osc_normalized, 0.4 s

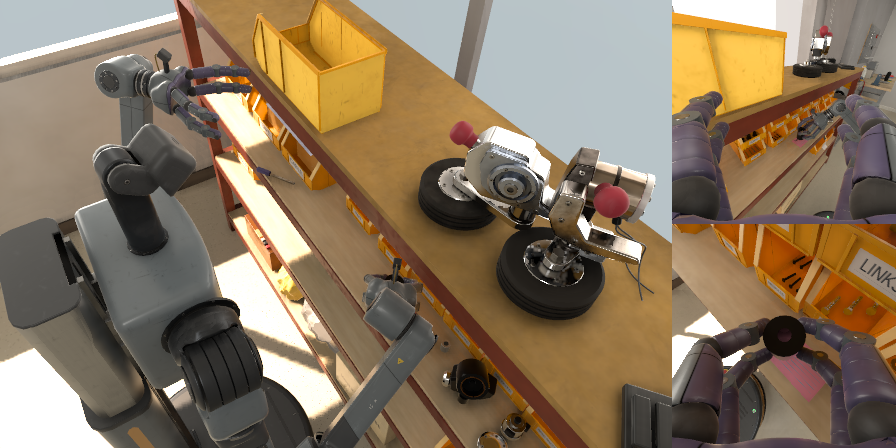R 522 -111 89, 48 51 -71, 73 -68 0, 30, tips 22 -24 174, 22 25 175, -22 25 175, -22 -25 175. L 324 281 468, 69 -72 -7, -72 -70 3, 151, tips 22 88 176, 22 -88 176, -22 -88 176, -22 88 176. Camera 37 -642 1143, 34 56 -76, 85 -52 0

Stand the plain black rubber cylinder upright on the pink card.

[0.028, -0.190, -0.161, -0.003, -0.006, -0.026, 0.81, 0.000, 0.000, 0.000, 0.000, 0.000, 0.000, 0.000, 0.000, 0.000, 0.000, 0.000, 0.000, 0.000, 0.000, 0.000, 0.000, 0.000, 0.000, -1.00, 0.000, 0.000, 0.000, 0.000, 0.000, 0.000, 0.000, 0.000, 0.000, 0.000, 0.000, 0.000]
